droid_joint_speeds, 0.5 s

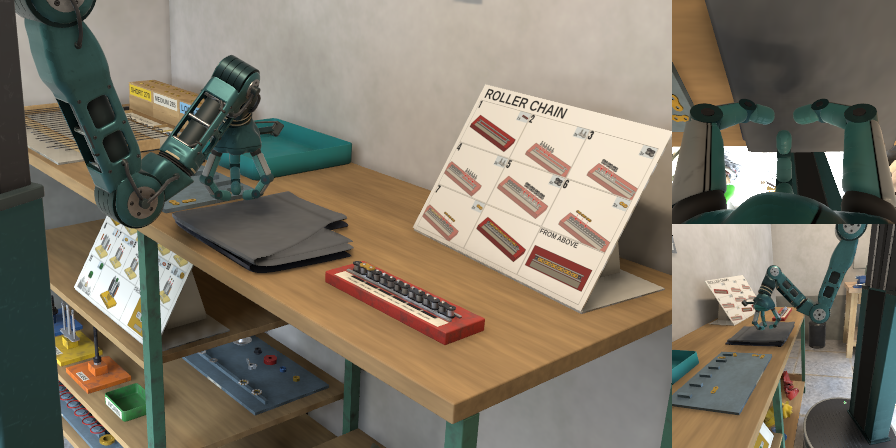R joints 22 12 125 36 -110 141, 422 -74 59, 0 -1 -100, -79 -61 1, 26, tips 0 -21 136, 18 10 136, -19 11 136. Torso joints 655. Base. Camera -834 -966 551, 83 45 -33, 49 -87 3

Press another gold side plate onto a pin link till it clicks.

[-0.63, 0.19, -0.32, 0.01, 0.06, -0.12, 0.82, 0.000, 0.000, 0.000, 0.000, 0.000, 0.000, 0.000, 0.000, 0.000, 0.000, 0.000, 0.000, 0.000]
